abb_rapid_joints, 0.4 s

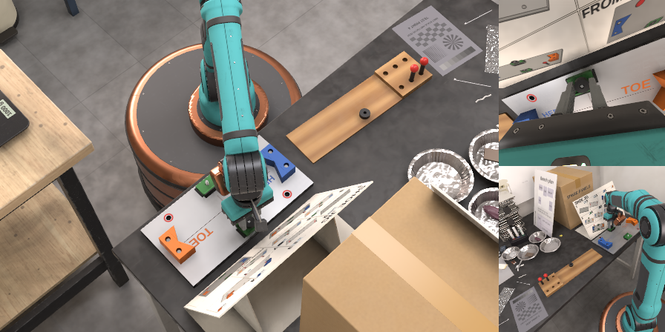R joints 51 2 110 0 68 154, 435 -461 49, 0 -1 -100, -41 -91 0, 27. Camera 861 -1051 1528, -29 42 -86, 85 52 -4
MoveAbsJ [50.9,1.7,109.7,0.0,68.1,153.6], vmax, fine, tool0;
g_MoveTo 26.9;

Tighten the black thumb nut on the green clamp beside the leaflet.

MoveAbsJ [50.9,1.7,109.8,0.0,68.1,153.7], vmax, fine, tool0;
g_MoveTo 41.9;
